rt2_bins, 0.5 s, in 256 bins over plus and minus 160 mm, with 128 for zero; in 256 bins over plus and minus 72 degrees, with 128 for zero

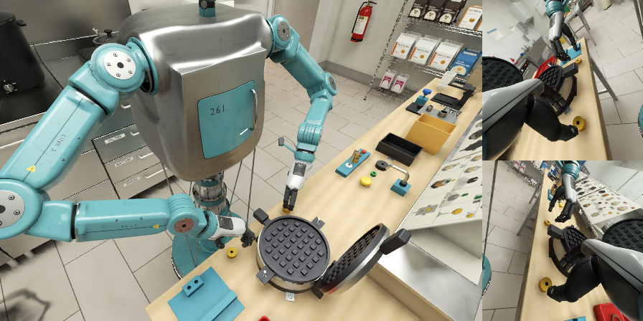R 323 -156 868, 4 6 -100, 51 86 7, 47, tips 15 16 124, 21 78 125, 4 78 125. L 328 88 867, 4 -6 -100, -49 87 -7, 46, tips 15 -16 125, 21 -78 126, 4 -78 125. Base. Camera 578 -393 1495, -53 52 -67, 68 73 4

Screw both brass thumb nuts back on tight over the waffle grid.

0 128 126 111 127 129 128 131 128 128 128 128 128 128 128 128 128 129 128 112 128 128 128 131 128 128 128 128 128 128 128 128 128 128 128 128
